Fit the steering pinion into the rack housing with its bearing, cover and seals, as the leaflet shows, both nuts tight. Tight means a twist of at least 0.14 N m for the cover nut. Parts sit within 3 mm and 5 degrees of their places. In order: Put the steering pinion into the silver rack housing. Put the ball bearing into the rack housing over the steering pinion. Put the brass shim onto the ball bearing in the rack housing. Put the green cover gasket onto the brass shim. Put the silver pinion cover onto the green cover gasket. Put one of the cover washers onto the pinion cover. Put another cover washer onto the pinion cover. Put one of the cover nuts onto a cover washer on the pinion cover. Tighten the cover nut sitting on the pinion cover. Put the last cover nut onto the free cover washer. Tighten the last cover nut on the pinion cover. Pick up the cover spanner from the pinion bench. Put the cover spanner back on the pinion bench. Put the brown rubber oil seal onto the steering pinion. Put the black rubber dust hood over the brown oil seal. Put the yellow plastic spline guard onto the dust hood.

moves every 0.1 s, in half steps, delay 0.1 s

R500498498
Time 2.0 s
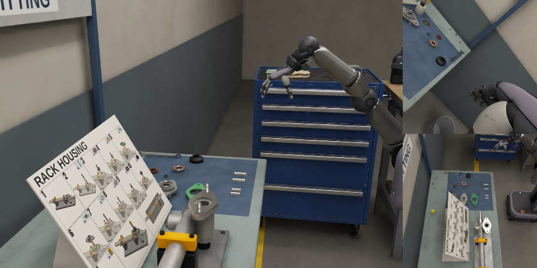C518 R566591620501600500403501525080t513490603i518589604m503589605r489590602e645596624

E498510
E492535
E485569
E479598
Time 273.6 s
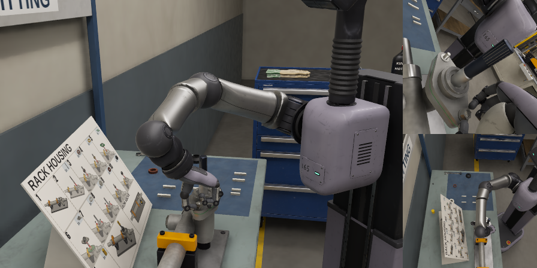C518 R499612453500600499592500539012t514523590i514558592m505537562r492534556e501561509

hold
hold
hold
Rt500504500i500496500
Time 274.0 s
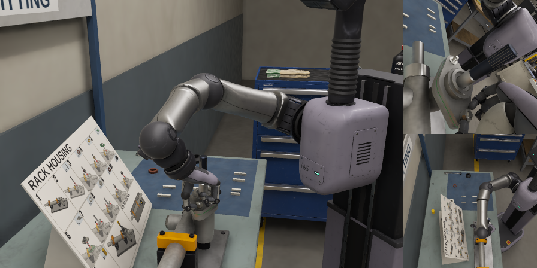C518 R499612454500600499588501548011t514523590i515556592m505537562r492534556e502561508

Rt500505500i500495500
Ri500495500
Ri501495500
Ri501495500
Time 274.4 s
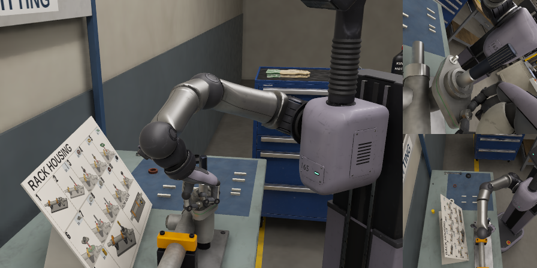C518 R499612454500600499588501548005t514526591i515552592m505537562r492534556e502561508

Ri501495500
Rt500503500i500495500
Rt501502499i500498499
Rt502505498i501495497m500500498r500500498
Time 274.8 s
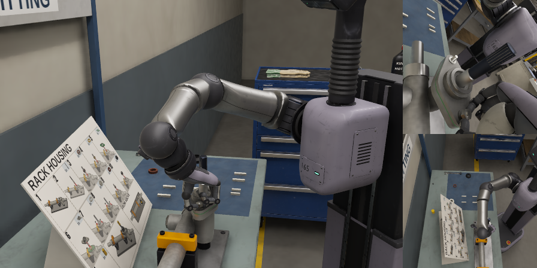C518 R499612454500600499588501548003t514526591i516547592m505537562r492534556e502560508

Rt502508496i501493495m500500497
R500500502500504500500i501493496r500500497
R500500502500526500500m500500497
R498500502500552500500t501505498i501495498r500500498
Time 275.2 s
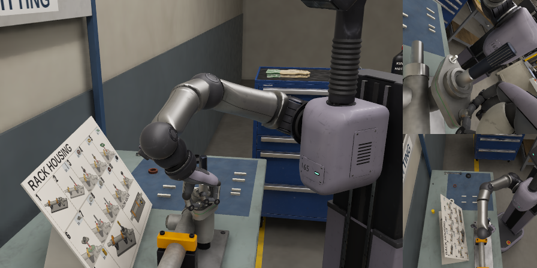C518 R499612454500600499588501548000t514529589i516544590m505537560r492534554e502561508

R498500502500578500500m500500497r500500498e481498557
R496500502500592500500t502506498r500500498
R496500502498602500500m500500497r500500498
R496502502498606500500r500500498
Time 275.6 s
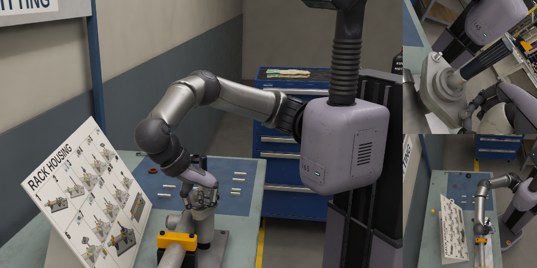C518 R499612453499600500600501509000t512529589i516544590m505537557r492534551e499560516

R496502504498608498500m500500498r500501498
R496500504500604498500m500500498r500501498
R498500504500594498500
R500500504498580500500
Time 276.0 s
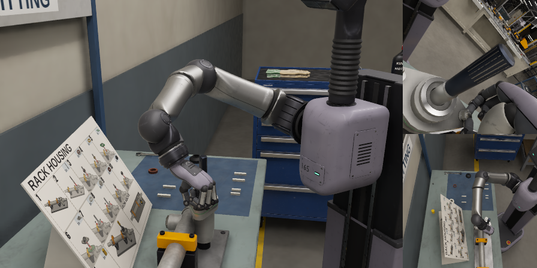C518 R499612452499600500584501446000t510530589i516543590m505537554r492535549e499555531

R501500506498552500500m500501499r500501499
hold
Rt505501500i500500499m500500502r500500501
R504500504500502500500t504496501i499507501m500500505r500499504
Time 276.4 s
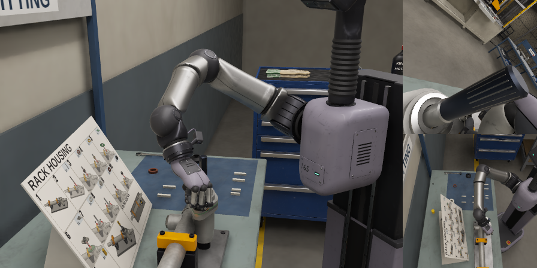C518 R498612452499600500559501419000t510531589i516543590m505538553r492536547e501550538

Rt503492503i498512502m500499508r500499504
Rt504491503i498512502r500498506
Rt503492503i498510502m500500504r500499505
Rt503493501i499503500m500500502
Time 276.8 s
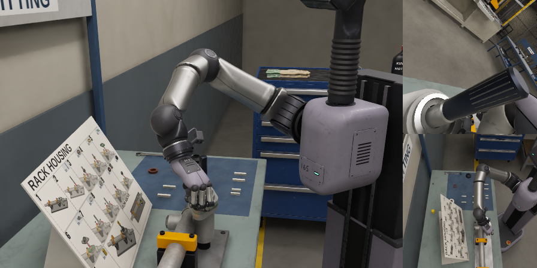C518 R498612453499600500558501419006t513527590i515553591m506537560r492534552e501549538

Rt502497500
R502500500500496500500t500500499i500499500
R502500498500474500500i500499500
R504500498500448500500t499502500
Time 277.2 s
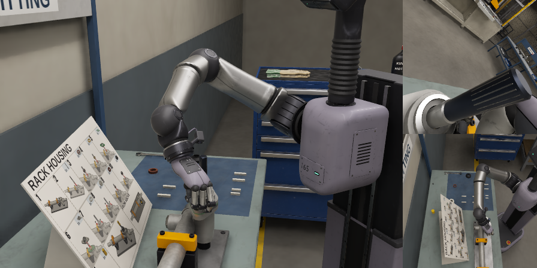C518 R499612453499600500559501419013t515521591i514557592m506537562r492534555e501549538

R504500496500424500500
R504500496500408500500
R506500499500398500500
R506500499500394500500
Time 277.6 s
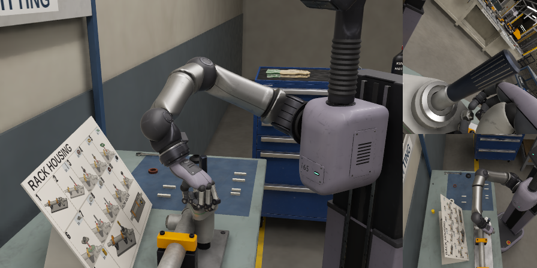C518 R499612453499600500587501450011t515523590i514556592m506537562r492534555e498555530

R506500499502396500500
R504500498502400500500
R504498500502408500500
R502498504500422500500
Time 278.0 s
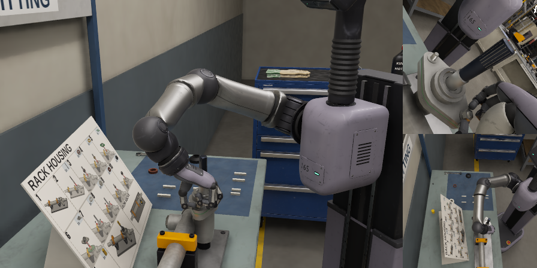C518 R499612453499600499599501513011t515523590i514557592m506537562r492534555e499560515

R501498506500450500500
R497500506502476500500
hold
hold
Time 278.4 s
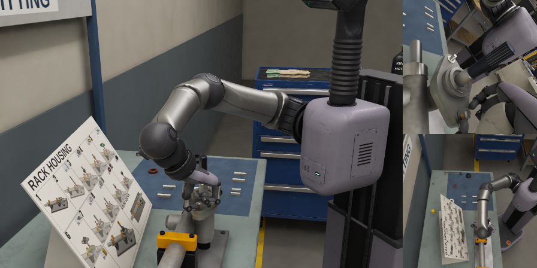C518 R499612454500600499588500548011t514523590i514557592m506537562r492534555e502561508

hold
hold
R502500500
R502500500498504502500
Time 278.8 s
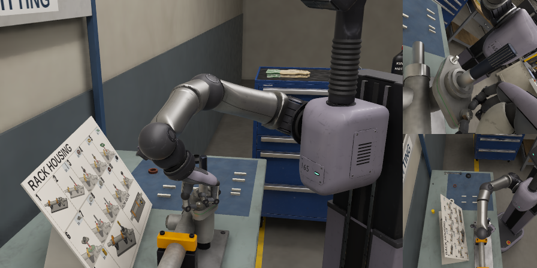C518 R499612454500600500588500548010t514523590i514556592m506537562r492534555e502561508

R502500500498524502500e490504519
R502500500500544500500
R500500500500540500500
R500498500
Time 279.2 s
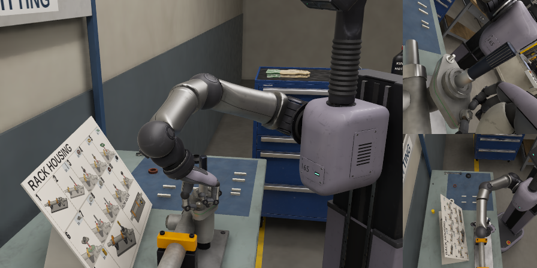C518 R499612454499600499593501537010t514523590i514556591m506537562r492534555e500561510

R502498498500506500500
Rt500503500i500496500
Rt500504500i500495500
R502500500
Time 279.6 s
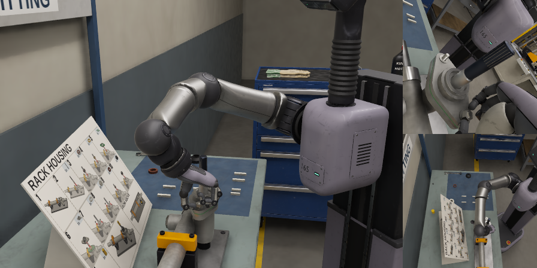C518 R499612454500600499596501528009t514524591i514555592m506537562r492534555e500561512

Ri501495500
Rt500502500i501495500
Rt500503500i500495500
Ri500495500
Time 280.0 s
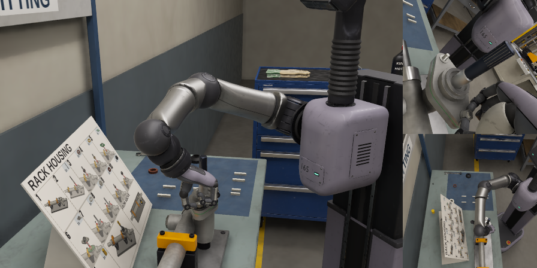C518 R499612454500600499596501528004t514526591i516549592m506537562r492534555e500561512

Rt500502499i500497499
Rt501505497i501495497m500499498r500500498
Rt501509496i502493496m500500497
R500500500500504500500m500500497r500500497
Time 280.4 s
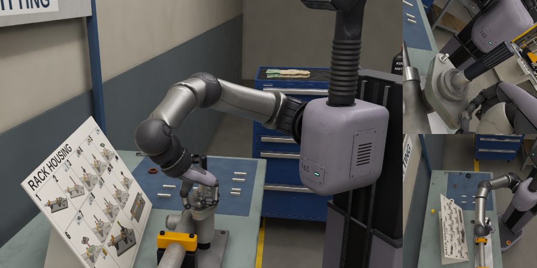C518 R499612454500600499596501528003t514526591i515547592m506537562r492534555e500561512

R500500500500530500500t500506498m500500497
R498500500500558500500m500500497r500500498
R498500500500586500500r500500498
R498502500500600500500m500500497r500500498
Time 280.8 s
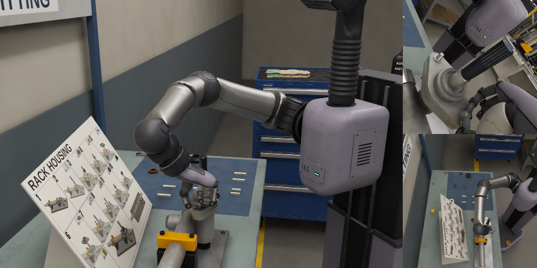C518 R499612453499600499599501512000t514529590i517546592m506537558r492534552e499560516

R498502500500610500500
R498502502500610500500t503505498m500500498r500500498
R498502502500602500500m500500498r500501498
R500500502498588500500e514466566
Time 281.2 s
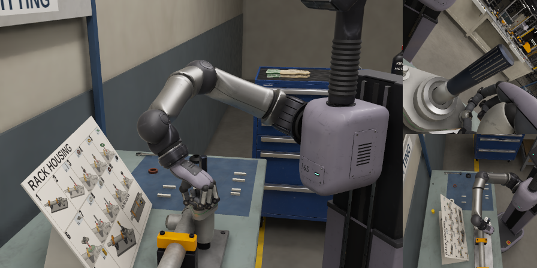C518 R499612453499600500586501449000t513529590i517545591m506537555r492534550e499555530

R502500500498558500500
Rm500501499r500500499
Rt501501499i500499499m500501500
Rt500499500i500501500m500500501r500500501
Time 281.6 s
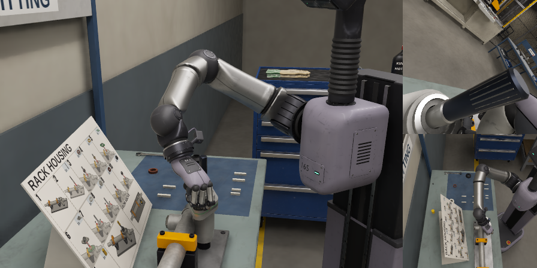C518 R499612453499600500559501419000t513529590i517545591m506537553r492535548e501550538

Rt500498500i500503500r500500501
R502500500500500500500t500496500i500504500
R502500500t500495501i500505501
Rt501493502i499509501m500499504r500499503
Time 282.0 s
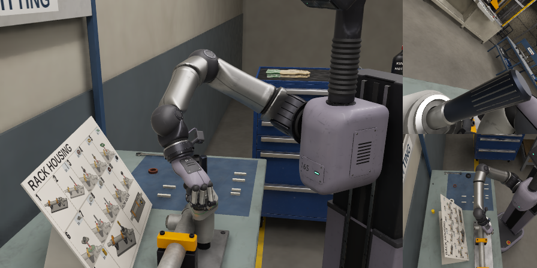C518 R499612453499600500559501419003t513527589i517548590m506537554r492535549e501550539

Rt501493502i498510501m500500505r500499505
Rt502496501i498505501m500500505
Rt501501500i498501500m500500504r500500503
R502500498500496500500m499500503r500500502
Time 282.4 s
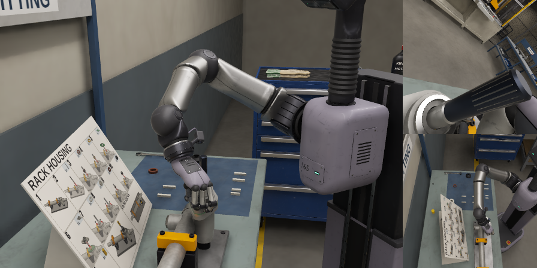C518 R499612453499600500559500419013t514520591i515557592m506537559r492534553e501550539

R502500498500472500500
R504500498500444500500m500500501r500500501
R504498498500420500500m500500501
R504498496500404500500
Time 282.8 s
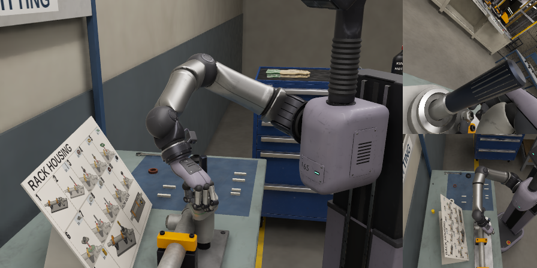C518 R499612453499600500575501434011t514523591i514556592m505537562r492534555e499553536

R504498496500396500500
R506500497500396500500
R506500499502404500500
R504500500502418500500
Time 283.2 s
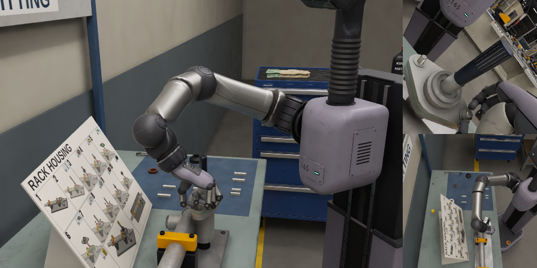C518 R499612453499600499600500491011t514523591i514556592m505537562r492534555e498559522

R504500500502446500500
hold
hold
hold
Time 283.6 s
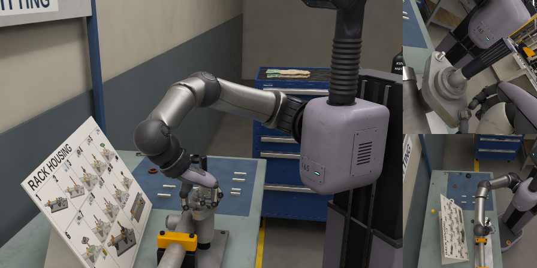C518 R499612453500600500598500522011t514523591i514557592m505537562r492534555e500561513

hold
Rt500505500i500499500
hold
R500500502500516500500
R498500502500542500500
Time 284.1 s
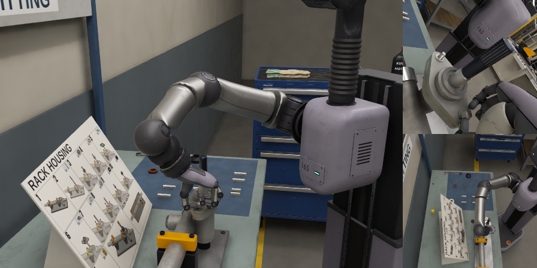C518 R499612453500600500598500522008t514526591i514557592m505537562r492534555e500561513

R498500504500570500500t500498499i500497498
R500498504498590502500t501501498i501494497m500500498r500500498e489484579
R500498502498600502500t501503498i501492497m500500497
R500498502498606500500r500500497
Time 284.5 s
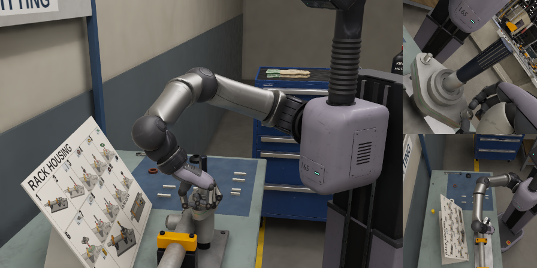C518 R499612453499600500599501486008t514526590i514556591m505537562r492534555e498559521

R502498500498602498500t501505499i501496499m500500497
R502498498498592498500i501497499r500500498
R502496498500570500500t500504499m500500497r500500498
R502498498500538500500t500504499i500497499r500500498
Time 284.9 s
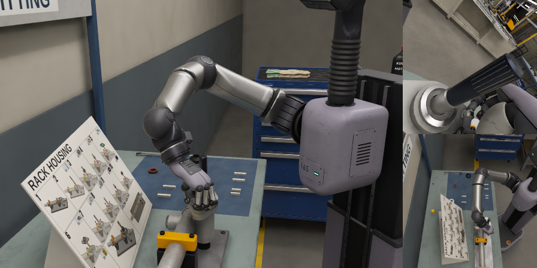C518 R499612453499600500571501430001t515529589i516549589m505537558r492534552e499553536

R502498498500514500500t500501500i499500500m500500499r500500499
Rt500499500i499502501m500500502r500500502
Rt500496501i499505501
Ri500505501m500500502
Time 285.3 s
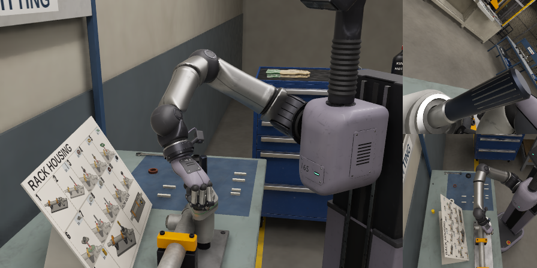C518 R498612453499600500558501419000t514530589i516549589m505537557r492534551e501550539

Rr500500501
Ri500502500m500500501r500500501
Rt500499500m500500502r500500501
Rt500499500m500500501
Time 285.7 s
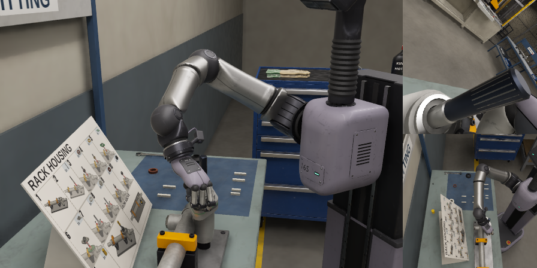C518 R499612453499600500558501419006t514526590i515554590m505537559r492534553e501550539

R502500498500486500500m500500501
R504500498500460500500t500499500i499501501m500500501r500500501
R504500498500430500500t500498500m500500502r500500502
R504500496500410500500
